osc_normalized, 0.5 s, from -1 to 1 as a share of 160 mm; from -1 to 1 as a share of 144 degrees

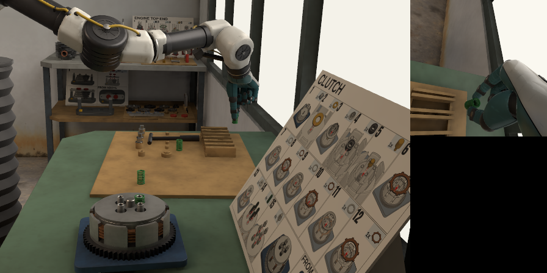R 479 -621 875, 1 -1 -100, 97 24 0, 5, tips 15 31 124, 16 58 126, 7 44 68, -10 41 60, -21 41 54. Base. Camera -663 -1212 1175, 82 49 -28, 52 -85 4

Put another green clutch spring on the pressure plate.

[0.001, -0.005, 0.337, 0.000, 0.000, 0.000, 1.00, 0.009, 0.001, -0.002, 0.000, 0.000, 0.000, 0.000, 0.000, 0.000, 0.000, 0.000, 0.000, 0.000, 0.000, 0.000, 0.000, 0.000, 0.000]
